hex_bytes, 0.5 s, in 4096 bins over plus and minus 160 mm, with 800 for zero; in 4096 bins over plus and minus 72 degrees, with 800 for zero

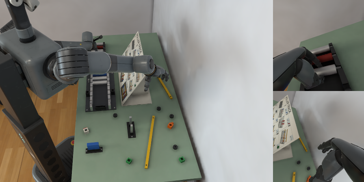R 95 839 858, 0 100 0, 67 0 74, 96, tips 17 -13 122, 29 106 123, 6 107 125, -18 107 121. L -300 1127 1500, 26 97 3, 37 -7 -93, 8, tips 16 -29 123, 25 -63 124, 6 -44 71, -13 -40 63. Base. Camera 1932, 1 72 69, 100 -1 0

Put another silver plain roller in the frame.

80080080080080080000080080080080080080080080080080080080081F80A77C800800800FFF8008008008008008008007FF7C37FF7FF7C8800800800
